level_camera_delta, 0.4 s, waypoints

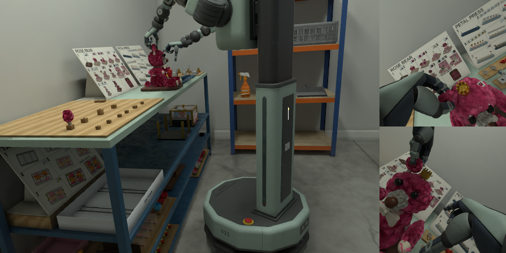R -136 63 1774, -49 86 -11, -86 -46 21, 60, tips 12 -10 103, 13 89 104, 6 36 62, -8 34 55. L -206 -1 1646, 10 95 28, 99 -7 -9, 16, tips 12 -23 105, 21 -50 106, 5 -53 105, -8 -36 47. Base. Camera 1026, -2 28 96, 100 7 0

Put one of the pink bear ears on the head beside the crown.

R500500500500500500501t500500500i500500500m500500500r500500499 L500500501500500500503t500502499i500499500m500499500r500500500
